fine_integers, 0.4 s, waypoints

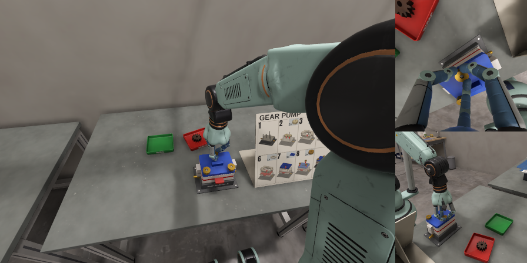R 412 22 122, -1 0 -100, -95 -33 1, 19, tips 0 -16 146, 16 -4 143, -7 19 144. Base. Camera 57 189 619, 69 -19 -70, -27 -96 0
41155,2175,12244,25538,-18216,-97,1909,0,-1643,14602,1597,-373,14339,-696,1855,14417,0,0,0

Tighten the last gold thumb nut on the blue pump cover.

40984,2164,12380,25150,-18768,-101,264,100,404,13479,-875,212,13251,917,-1168,12640,0,-2,1
